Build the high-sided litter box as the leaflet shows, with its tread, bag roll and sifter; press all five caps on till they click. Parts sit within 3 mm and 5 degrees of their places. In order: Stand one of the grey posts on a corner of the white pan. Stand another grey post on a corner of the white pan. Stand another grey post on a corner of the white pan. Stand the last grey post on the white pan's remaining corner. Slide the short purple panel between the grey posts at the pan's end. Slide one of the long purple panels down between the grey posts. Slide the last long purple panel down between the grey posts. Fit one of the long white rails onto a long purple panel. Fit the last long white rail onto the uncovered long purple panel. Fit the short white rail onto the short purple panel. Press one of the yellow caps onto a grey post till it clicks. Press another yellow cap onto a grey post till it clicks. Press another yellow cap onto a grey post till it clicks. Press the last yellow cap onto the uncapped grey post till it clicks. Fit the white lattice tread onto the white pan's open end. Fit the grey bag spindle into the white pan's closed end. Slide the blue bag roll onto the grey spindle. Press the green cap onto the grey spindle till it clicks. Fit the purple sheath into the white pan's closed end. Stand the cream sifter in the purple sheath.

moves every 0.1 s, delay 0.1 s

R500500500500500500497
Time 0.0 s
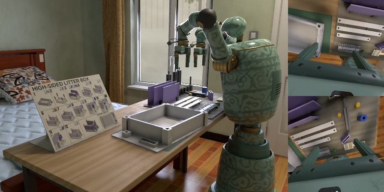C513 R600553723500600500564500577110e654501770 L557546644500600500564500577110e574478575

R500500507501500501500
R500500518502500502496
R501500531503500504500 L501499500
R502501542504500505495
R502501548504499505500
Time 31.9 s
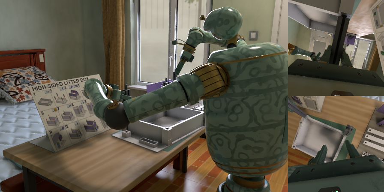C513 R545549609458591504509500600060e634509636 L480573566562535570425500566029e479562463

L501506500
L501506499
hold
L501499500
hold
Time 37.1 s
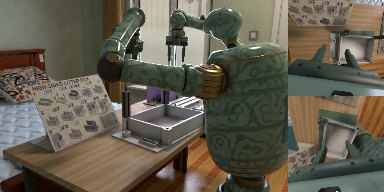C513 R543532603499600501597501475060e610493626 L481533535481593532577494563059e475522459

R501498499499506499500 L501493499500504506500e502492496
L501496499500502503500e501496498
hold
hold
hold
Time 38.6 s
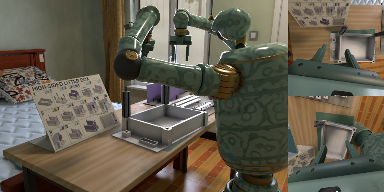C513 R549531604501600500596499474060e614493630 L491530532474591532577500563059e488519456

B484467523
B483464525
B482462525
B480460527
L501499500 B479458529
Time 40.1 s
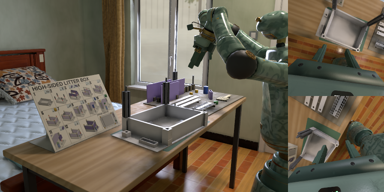C513 R584531621501600500600499507060e636493668 L553530534465591522552500585059e578519462

B475446536
B476448535
B475448536
B476450535
B477451533
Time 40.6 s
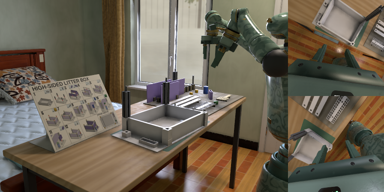C513 R597531632501600500597499522060e641493685 L580530542462591516538500592059e612519473

B477452532
B478455531
B479456530
B480458529
B481461527
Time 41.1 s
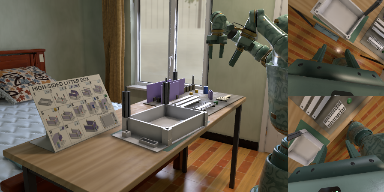C513 R606531642500600500594500534060e644493700 L600530551460591511527500596059e641519486

B482463525
B484467522
B485470521
B487473519
B488475517
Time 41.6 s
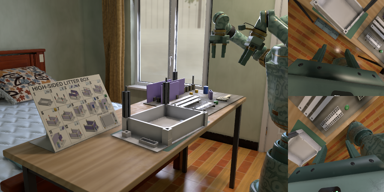C513 R612531650500600500591500541060e644493712 L613530558459591508519500598059e661519498

B490479514
B492483512
B493486510
B494490507
B497494504
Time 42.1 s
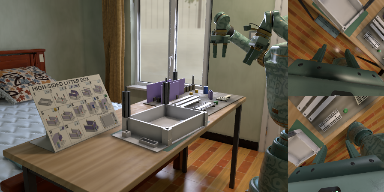C513 R615531655500600501589499546060e644493719 L621530563459591506513500599059e672519506

B499497502
hold
hold
hold
hold
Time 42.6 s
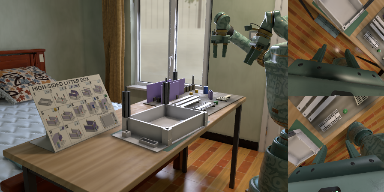C513 R615531656500600501588499547060e644493720 L622530564459591506513500599059e674519508

hold
hold
B498499501
B495496504
B491494508
B487491512
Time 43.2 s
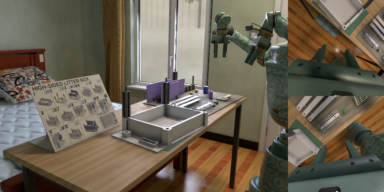C513 R616531656500600501588499548060e644493720 L624530564459591505512500599059e675519508

B483488515
B479485518
B475482521
B472479524
B468477527
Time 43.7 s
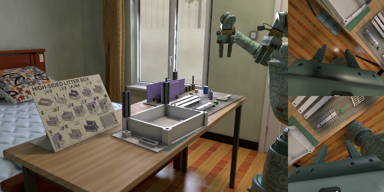C513 R624531657500600501585499553060e648493723 L637530566459591503506500600059e693519513

B465475531
B463473533
B459470535
B457468537
B455467539
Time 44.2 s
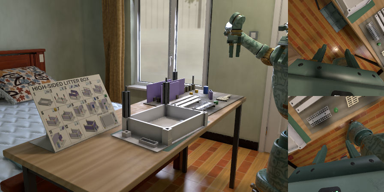C513 R639531660500600501578499563060e656493729 L663530572459591498494500600059e725519526

B453465541
B452464542
B449463544
B449462544
B449461545
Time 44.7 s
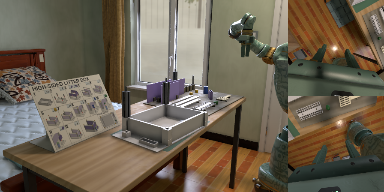C513 R661531670500600501566499575060e664493739 L700530587459591491477500597059e765519549

B449462546
B448461546
B448461545
B448462544
B450463543
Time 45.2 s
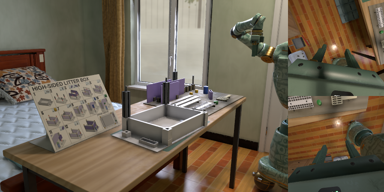C513 R681531682500600501552499586060e671493751 L734530607462591484460500592059e803519582

B452464543
B453465541
B455467539
B457468538
B459470536
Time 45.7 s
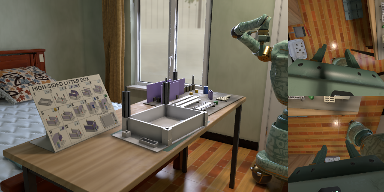C513 R696531696500600501537500593060e676493763 L760530630465591478446500584059e833519617

B462472533
B465474530
B467477528
B471479525
B475482522
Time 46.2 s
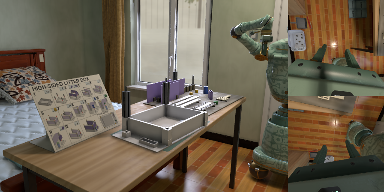C513 R706531708500600501526499597060e679493772 L778530651468591474437500577059e853519647

B479485518
B482488515
B486490512
B490493508
B495496504
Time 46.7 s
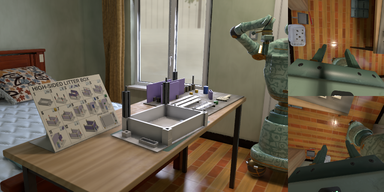C513 R711531715500600501521500598060e679493778 L785530661469591472432500573059e862519665

hold
B500497500
B500493500
B500489500
B500485500
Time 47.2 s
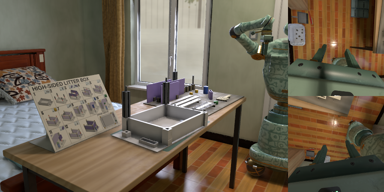C513 R710531716500600501520499598060e678493779 L785530663469591472432500573059e861519668

B500481500
B500477500
B500473500
B500469500
B500465500
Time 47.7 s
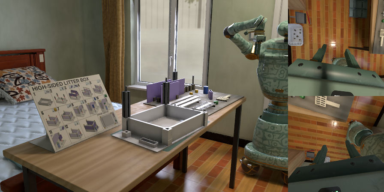C513 R700531722500600501520499598060e669493785 L775530669469591472432500573059e852519674

B500461501
B500458501
B500455500
B500452500
B500449500
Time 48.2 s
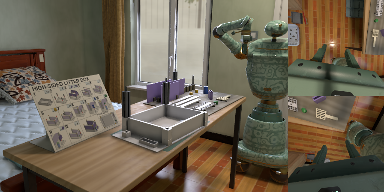C513 R679531735500600501520499598060e650493797 L755530683470591472432500573059e833519686

B500446500
B500444500
B500441501
B500439501
B500438500
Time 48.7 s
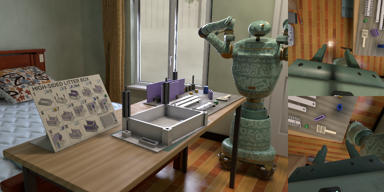C513 R653531752500600501520499598060e624493813 L729530699470591472431500573059e808519702

B500435500
B500434500
B500433500
B500433500
B500431501
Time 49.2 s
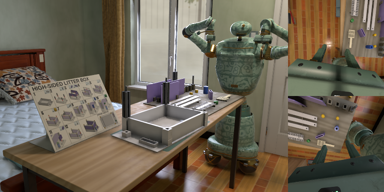C513 R623531771500600501520499598060e594493832 L698530718470591472431500573059e778519721

B500431501
B500431500
B500432500
B500433500
B500432500
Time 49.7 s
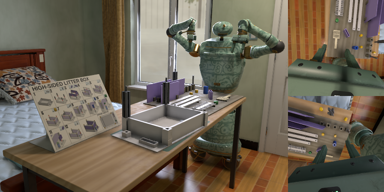C513 R593531789500600501519499598060e562493852 L669530737470591472431500573059e745519741

B500433501
B500433501
B500436500
B500437500
B500439500
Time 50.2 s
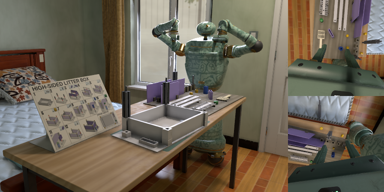C513 R560531810500600501519499598060e531493871 L635530758470591472431500573059e714519761

B500440500
B500444500
B500445501
B500448500
B500451500
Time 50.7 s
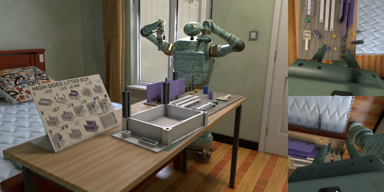C513 R533531827500600501519499598060e503493888 L608530775470591472431500572059e687519778

B500454500
B500457500
B501461500
B501465501
B500468501
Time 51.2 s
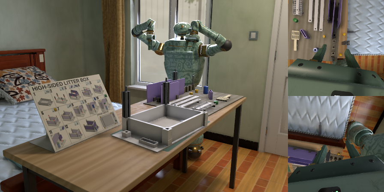C513 R512531840500600500519500598060e482493901 L588530787470591471431500572059e666519791

B500471500
B500475500
B500480500
B500484500
B500488500
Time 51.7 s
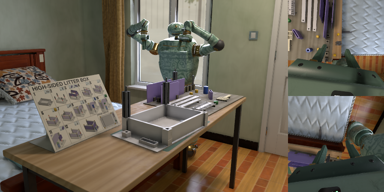C513 R501531846500600500519500598060e469493909 L577530794470591471431500572059e654519799

B500493500
B500496500
hold
hold
R498501500500503500500 L493497507500499500500
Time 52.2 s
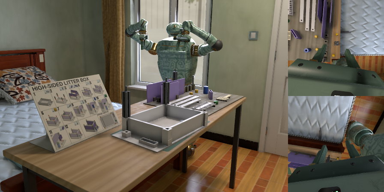C513 R498531848500600501519499598060e466493911 L574530796470591471431500572059e650519801

R495504498500507500500 L485495515
R491507496500510500500 L476491523500498500500
R489510494500512500500 L471488528499497500500
R489510494500512500500 L470488530499497500500e466475503
R490509495500512500500 L470488531500498501500e465477505
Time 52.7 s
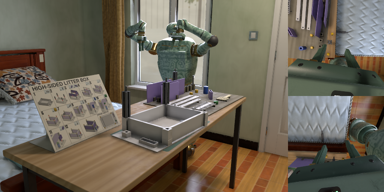C513 R494535846500600501535499594060e465495910 L563526807471591470428501569059e641511801

R491508496499512500500 L472488529500498501500e468478507
R492506496499511500500 L477489526500498500500e472479509
R494504497500508500500 L482492520500499500500
R496503498500505500500 L487494513500499501500
R499501499500503500500 L493496507
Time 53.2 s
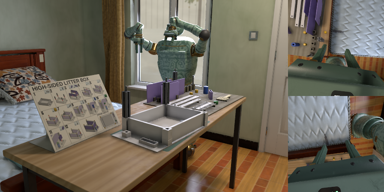C513 R490539844501600501552499585060e464498909 L550521820473591468425501567059e624499805

hold
hold
hold
R500500500
R500503501 L499503499e503498501
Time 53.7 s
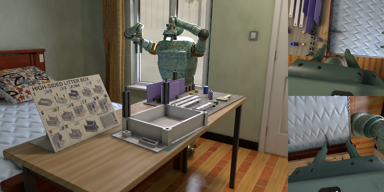C513 R489539843501600501554499584060e464498909 L549520821472591468425500566059e622498806

R500508501e497508500 L499509498e506496503
R499514500e496514498 L499514499e508499504
R499519500e495520497 L499519499501500500500e506504503
R499523500e493523496 L499522499e505508501
R500526500e492524496 L500525500e505510500
